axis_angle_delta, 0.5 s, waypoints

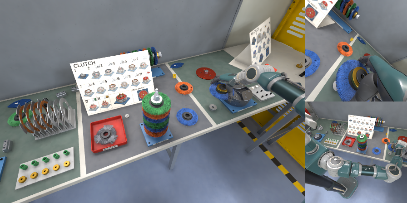R 651 -402 153, 4 -4 -100, 95 32 2, 96, tips 15 -20 119, 22 115 119, 4 114 122, -13 110 120, -28 102 104. Base. Head -3 49. Camera 133 -11 690, 66 -4 -75, -6 -100 0

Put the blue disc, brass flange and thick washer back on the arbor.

position: -0.9 2.6 11.0; rotation: 0.11 0.10 -0.99 0.5; thumb: -0.3 0.9 0.2; index: -0.1 -1.4 0.6; middle: 0.0 -0.7 0.1; ring: 0.0 -0.3 0.1; little: 0.0 0.2 -0.1
base: 0.0 0.0 0.0
